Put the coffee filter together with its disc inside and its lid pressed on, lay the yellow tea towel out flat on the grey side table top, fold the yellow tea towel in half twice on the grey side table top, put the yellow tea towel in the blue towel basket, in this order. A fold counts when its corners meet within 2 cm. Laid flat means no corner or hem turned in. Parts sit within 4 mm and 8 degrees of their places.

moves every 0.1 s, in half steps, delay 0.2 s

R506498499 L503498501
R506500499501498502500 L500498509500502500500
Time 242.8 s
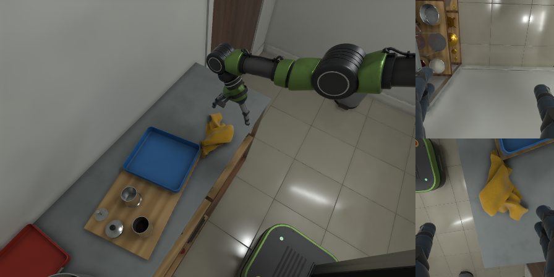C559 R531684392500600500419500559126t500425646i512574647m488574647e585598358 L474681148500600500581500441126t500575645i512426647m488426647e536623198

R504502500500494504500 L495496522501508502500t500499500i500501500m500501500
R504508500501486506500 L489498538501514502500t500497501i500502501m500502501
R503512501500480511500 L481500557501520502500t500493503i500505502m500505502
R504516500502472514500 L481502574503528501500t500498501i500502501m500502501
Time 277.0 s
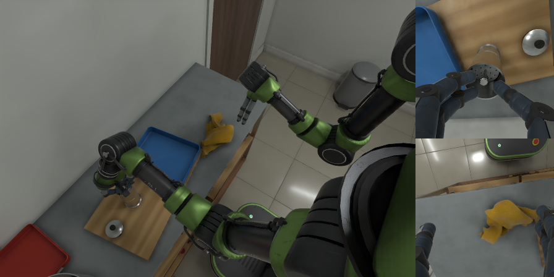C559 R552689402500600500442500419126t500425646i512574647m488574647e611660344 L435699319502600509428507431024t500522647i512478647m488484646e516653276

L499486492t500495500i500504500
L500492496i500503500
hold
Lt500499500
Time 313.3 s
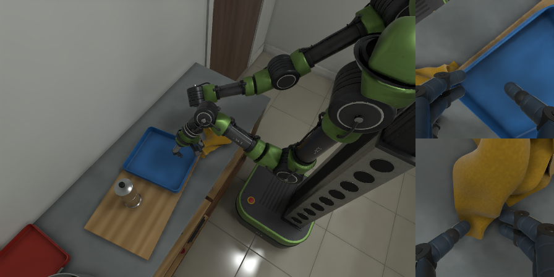C559 R504740427501600501455501410035t500474645i512525646m488525646e578657420 L490716364500600500408500460050t500534645i512467646m488467647e581687338

Rt500509498i500493499m500493499
Rt500509498i500493499m500493499
Rt500509497i500492498m500492498
Rt500509498i500492498m500492498
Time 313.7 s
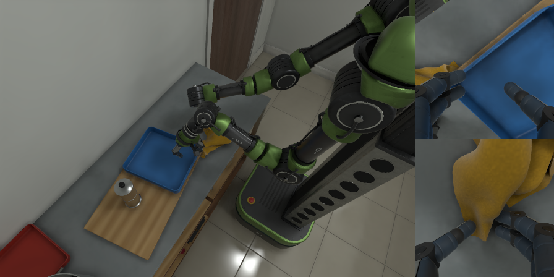C559 R504741427500600501455501410021t500481643i512519645m488519645e578657420 L490716364500600500408500460050t500534645i512467646m488467647e581687338

Rt500506499i500494499
Rt500505499i500495499m500495499
Ri500495500m500496500
Rt500504499i500494499m500496500
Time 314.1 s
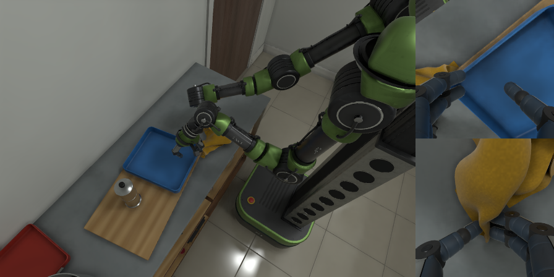C559 R504741427500600501455501410005t500490641i512513644m488511643e578657420 L490716364500600500408500460050t500534645i512467646m488467647e581687338

Rt500505499i500494498m500495499
Rt500507498i500492497m500494498
Rt500509497i500491497m500492498
Rt500511495i500488496m500490497
Rt500515492i500485493m500487494
Rt500516492i500484493m500487494
Rt500516492i500484493m500487494
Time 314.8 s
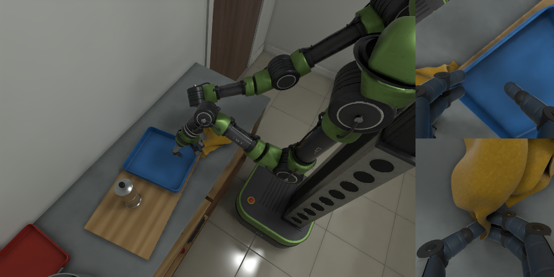C559 R504741427500600501455501410000t500493641i512510644m488507644e578657420 L490716364500600500408500460050t500534645i512467646m488467647e581687338

hold
Rm500486494
hold
Rt500516491i500484492
Rm500486493
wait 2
R503496503
R504490505498498501500
R509476509498496501500
R513462514500494500500
